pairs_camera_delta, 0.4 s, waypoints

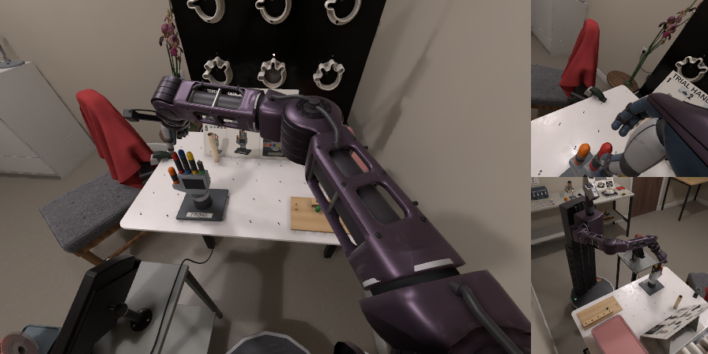R -261 -87 551, -26 73 63, -31 -68 66, 31, tips 13 17 105, 20 61 105, 5 61 105, -8 34 55, -18 33 50. Base. Head -14 46. Camera 611, 0 -70 -72

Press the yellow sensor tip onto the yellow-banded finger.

position x=-1 y=+19 z=+21 rotation rx=-0.1 ry=+0.1 rz=+0.5 grip=+1 thumb thumb_x=+0 thumb_y=-1 thumb_z=+0 index index_x=+0 index_y=+0 index_z=+0 middle middle_x=+0 middle_y=+0 middle_z=+0 little little_x=+0 little_y=+0 little_z=+0 | base forward=+0 left=+0 turn_left=+0.0
